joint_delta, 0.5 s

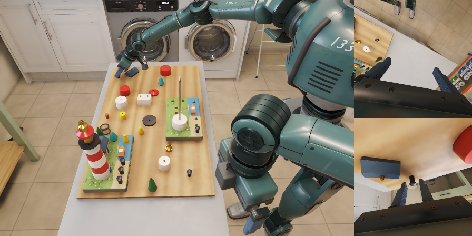R joints 69 53 -103 41 94 -26 18, 598 -603 893, 53 -24 -81, 41 91 1, 32. L joints 124 53 -118 111 -71 84 -128, 421 240 1149, 0 0 -100, 0 100 0, 110. Torso joints 503. Base. Camera 582 422 1595, -18 -67 -72, -96 27 -1

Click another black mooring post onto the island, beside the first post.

R491491508483512501483468 B500500500
